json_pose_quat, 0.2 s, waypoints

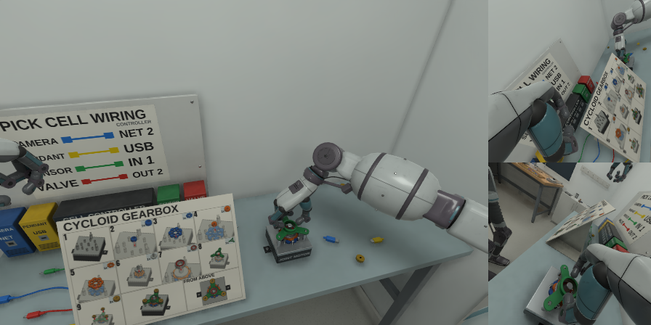R 547 -393 958, -3 0 -100, 19 98 0, 23, tips 24 28 134, 25 86 135, 9 55 79. L 643 217 1228, 0 0 -100, -65 76 0, 8, tips 24 -38 133, 26 -79 136, 9 -54 93. Base. Camera 129 -38 1553, 75 -35 -56, -42 -91 0
{"right": {"position": [0.547, -0.393, 0.958], "rotation": [0.014, -0.093, -0.996, 0.000], "gripper": 0.023, "thumb": [0.024, 0.028, 0.134], "index": [0.025, 0.086, 0.135], "middle": [0.009, 0.055, 0.079]}, "left": {"position": [0.643, 0.217, 1.228], "rotation": [0.001, 0.345, -0.938, 0.000], "gripper": 0.008, "thumb": [0.024, -0.038, 0.133], "index": [0.026, -0.079, 0.136], "middle": [0.009, -0.054, 0.093]}, "base": [0.000, 0.000, 0.000]}

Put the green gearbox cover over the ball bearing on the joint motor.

{"right": {"position": [0.546, -0.392, 0.954], "gripper": 0.007, "thumb": [0.024, 0.035, 0.132], "index": [0.026, 0.079, 0.133]}, "left": {"index": [0.026, -0.078, 0.136], "middle": [0.009, -0.055, 0.092]}}
